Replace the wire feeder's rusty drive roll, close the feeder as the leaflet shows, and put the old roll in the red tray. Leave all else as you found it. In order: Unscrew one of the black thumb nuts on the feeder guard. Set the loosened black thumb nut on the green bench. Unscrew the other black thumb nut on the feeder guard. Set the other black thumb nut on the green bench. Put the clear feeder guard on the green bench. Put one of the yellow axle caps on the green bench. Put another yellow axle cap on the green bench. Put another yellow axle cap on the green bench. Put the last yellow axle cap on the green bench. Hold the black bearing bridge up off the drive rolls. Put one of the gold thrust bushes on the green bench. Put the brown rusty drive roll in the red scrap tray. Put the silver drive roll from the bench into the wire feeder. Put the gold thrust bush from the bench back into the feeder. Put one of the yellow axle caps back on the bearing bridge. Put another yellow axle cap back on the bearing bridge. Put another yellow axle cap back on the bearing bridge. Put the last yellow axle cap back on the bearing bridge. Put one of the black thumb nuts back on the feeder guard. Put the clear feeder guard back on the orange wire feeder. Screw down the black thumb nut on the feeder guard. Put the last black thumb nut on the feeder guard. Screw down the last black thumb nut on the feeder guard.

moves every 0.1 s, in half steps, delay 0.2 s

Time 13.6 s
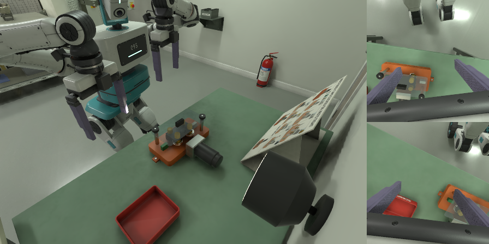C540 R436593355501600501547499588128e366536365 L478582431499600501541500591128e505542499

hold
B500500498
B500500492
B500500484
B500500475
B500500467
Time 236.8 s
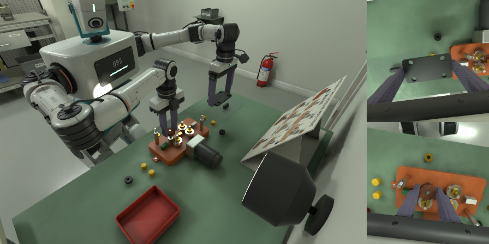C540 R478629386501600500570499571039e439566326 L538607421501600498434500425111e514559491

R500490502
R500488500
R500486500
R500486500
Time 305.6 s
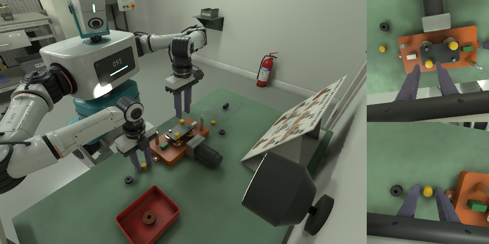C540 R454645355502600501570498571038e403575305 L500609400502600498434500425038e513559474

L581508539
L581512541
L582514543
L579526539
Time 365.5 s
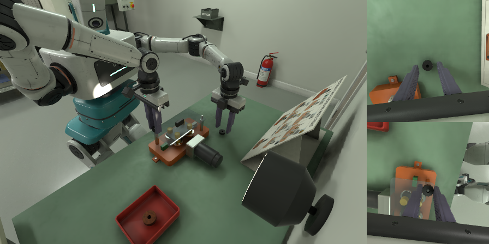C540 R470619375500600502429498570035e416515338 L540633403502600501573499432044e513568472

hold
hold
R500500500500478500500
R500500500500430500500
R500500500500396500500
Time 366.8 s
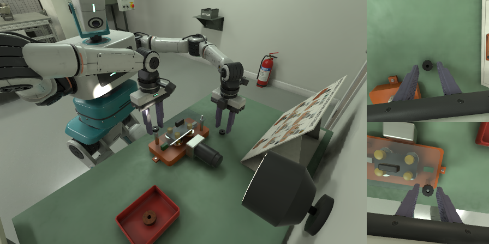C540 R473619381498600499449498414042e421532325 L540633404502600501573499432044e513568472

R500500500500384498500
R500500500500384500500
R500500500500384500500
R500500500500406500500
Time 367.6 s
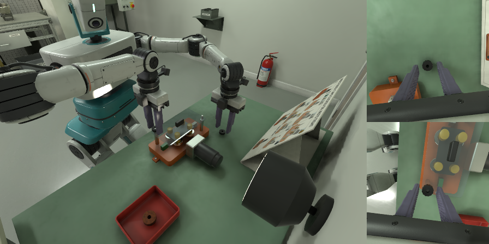C540 R469619384501600498572498430042e424543320 L540633404502600501573499432044e513568472

R502500500
hold
hold
hold
R500500500500500500497
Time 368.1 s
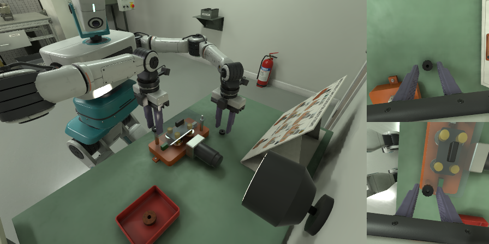C540 R469619384500600498571498430042e424543320 L540633403502600501573499432044e513568472

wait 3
R500500500500500500497
R500500500500500500497
R500500500500500500497
R500500500500500500497
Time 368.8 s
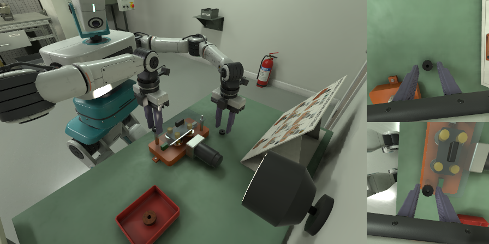C540 R469619384500600498571498430036e424543320 L540633403502600501573499432044e513568472

R500500500500500500497
R500500500500500500497
R500500500500500500497
R500500500500500500497
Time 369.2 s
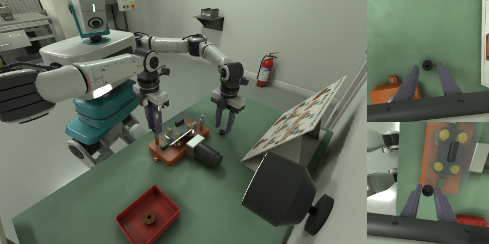C540 R469619384500600498571498430030e424543320 L540633403502600501573499432044e513568472

R500500500500500500497
R500500500500500500497
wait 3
R500500500500500500497
hold
hold
R500500500500516500500
R500500500500546500500
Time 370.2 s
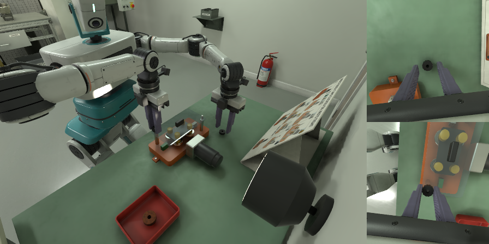C540 R469619384500600498571499430027e424543320 L540633404502600501573499432044e513568472

R500500500500568500500
R500500500500576500500
R500500500500578500500
R500500500500578500500
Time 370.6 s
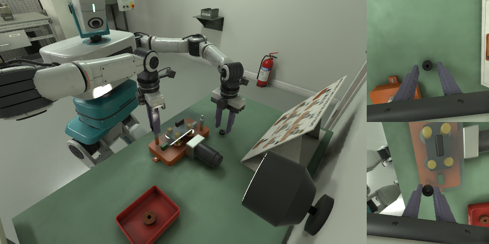C540 R471619383500600498533499406027e423541321 L540633404502600501573499432044e513568472

R500500500500578500500
R500500500500578500500
R500500500500578500500
R500500500500576500500
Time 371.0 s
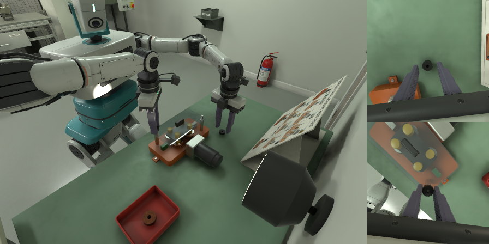C540 R473619382499600499474499404027e422538322 L540633404502600501573499432044e513568472

R500500500500576502500
R500500500500578502500
R500500500500578500500
R500500500500576500500
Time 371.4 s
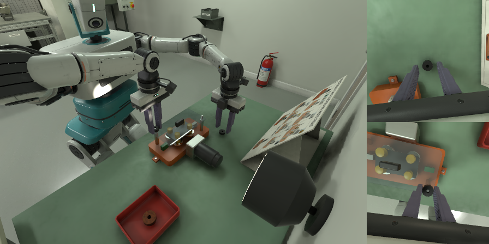C540 R474619380498600500424498435027e422535324 L539633403502600501573499432044e513568472

R500500500500576500500
R500500500500578500500
R500500500500578500500
R500500500500578500500
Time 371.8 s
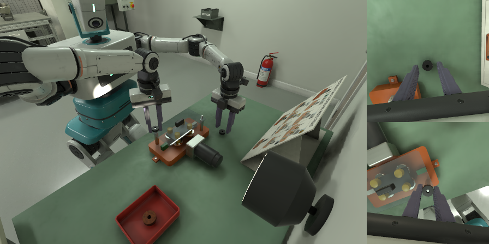C540 R473619377498600502401499489027e420531325 L539633404502600501573499432044e513568472

R500500500500578500500
R500500500500574502500
R498500500500554502500
R498500500500530500500
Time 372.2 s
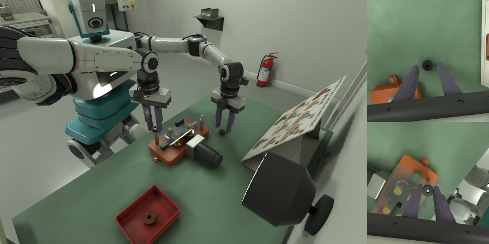C540 R471620376499600502411498546027e419527328 L539633404502600501573499432044e513568472

R498500500500518500500
R500500500500516500500
R500500500500518500500
R500500500498518500500
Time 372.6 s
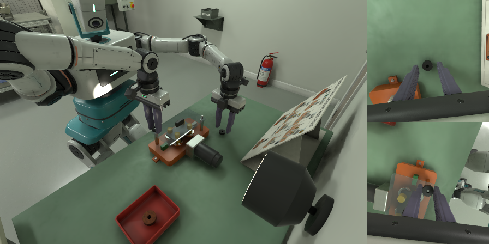C540 R471620375500600503422498562027e418523331 L540633403502600501573499432044e513568472

R500500500498514502500
hold
R500500500500502500500
hold
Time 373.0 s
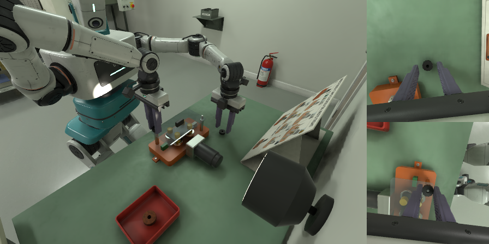C540 R470620375499600502429498570027e417516338 L540633404502600501573499432044e513568472

hold
R500500500500500500515
hold
hold
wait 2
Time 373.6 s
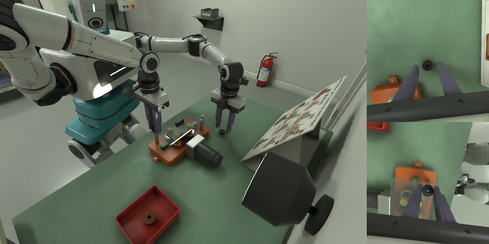C540 R470620375499600502429498570031e416515338 L539633403502600501573499432044e513568472

hold
hold
R500500500500482500500
R500500500500436500500
R500500500500398500500
